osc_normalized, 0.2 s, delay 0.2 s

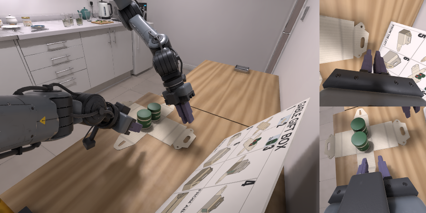R 191 -78 89, 50 50 -71, 71 -70 0, 30. L 382 -72 99, 38 -37 -85, 61 -59 53, 11. Base. Camera 192 -498 451, 16 81 -56, 99 -16 6

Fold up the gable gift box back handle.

[0.000, 0.000, 0.000, 0.000, 0.000, 0.000, 0.36, 0.000, 0.000, 0.000, 0.000, 0.000, 0.000, 0.86, 0.000, 0.000, 0.000]
